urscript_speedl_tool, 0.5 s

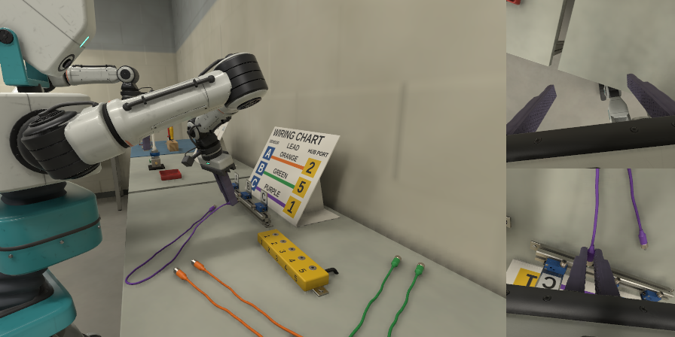R -78 301 844, 28 94 22, -63 0 78, 13. L -451 145 1056, 0 100 0, 77 0 -63, 128. Base. Camera 363, -1 23 97, 100 2 0

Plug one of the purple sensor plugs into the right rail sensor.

speedl(in_tool([0.004, -0.069, 0.018, 0.18, 0.01, 0.47]), a=5) # right
rq_move(255) # right
speedl(in_tool([0.000, 0.000, 0.000, 0.00, 0.00, 0.00]), a=5) # left
rq_move(0) # left
set_base([0.000, 0.000, 0.000])
